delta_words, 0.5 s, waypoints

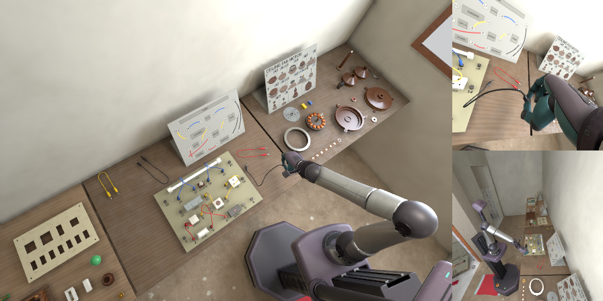R 381 1083 406, -5 100 -1, -22 0 98, 1, tips 17 35 106, 18 57 109, 6 44 67, -10 42 59, -22 41 53. Base. Camera 1323, 8 91 40, 100 -9 0

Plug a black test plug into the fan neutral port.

R right 0 close 1t500503499i500496498m500500500r500500500l500500500 B500500500
